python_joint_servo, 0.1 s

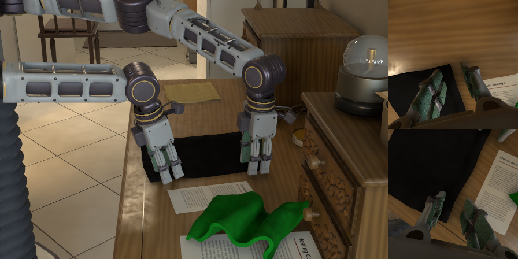R joints 79 -16 -91 43 -92 67 -6, 608 265 36, 4 29 -95, 90 -43 -9, 44. L joints 89 30 -114 35 107 -80 -122, 734 437 29, -9 6 -99, 82 -57 -10, 44. Torso joints 258. Camera 1388 -531 627, -60 69 -41, 75 66 0
right.servo_j([1.380, -0.275, -1.591, 0.753, -1.603, 1.176, -0.105])
right.gripper.move(0.044)
left.servo_j([1.554, 0.528, -1.993, 0.612, 1.866, -1.401, -2.126])
left.gripper.move(0.044)
torso.move(0.258)

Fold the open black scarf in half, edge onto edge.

left.servo_j([1.556, 0.531, -1.993, 0.620, 1.865, -1.401, -2.122])
